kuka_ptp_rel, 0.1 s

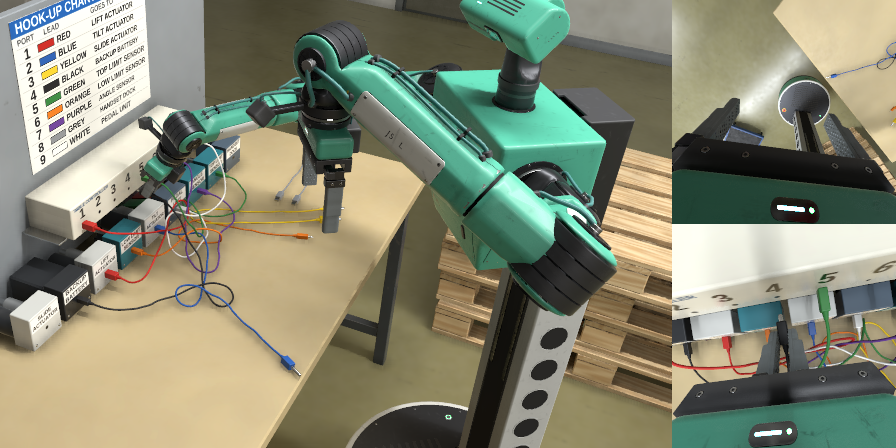R joints 58 49 -58 89 42 -86 69, 712 -412 985, 38 -29 -88, -59 -81 1, 12. L joints 131 52 -94 95 119 -115 49, 506 318 1403, 0 0 -100, 0 -100 0, 110. Torso joints 717. Base. Camera 753 1182 1968, -25 -79 -56, -96 25 8

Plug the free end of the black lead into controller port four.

R: PTP_REL {A1 0.05, A2 -0.23, A3 0.02, A4 -0.76, A5 -0.06, A6 0.37, A7 -0.41}
R: GRIP(0.0)
